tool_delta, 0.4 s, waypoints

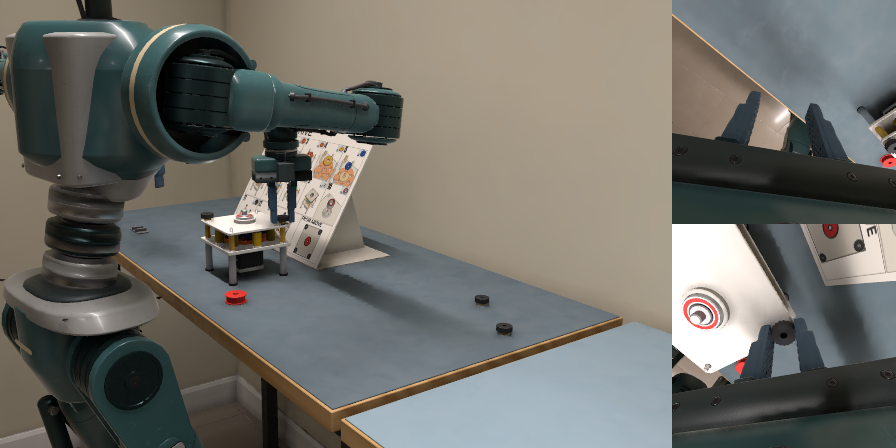R -106 333 1403, 0 100 -1, 96 0 29, 24. L -411 292 1568, 0 100 0, 89 0 -45, 50. Base. Camera 455, 0 24 97, 100 0 0

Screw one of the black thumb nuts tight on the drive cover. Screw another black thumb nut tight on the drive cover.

R503501501500501587498 L500500500500500500500 B500500500
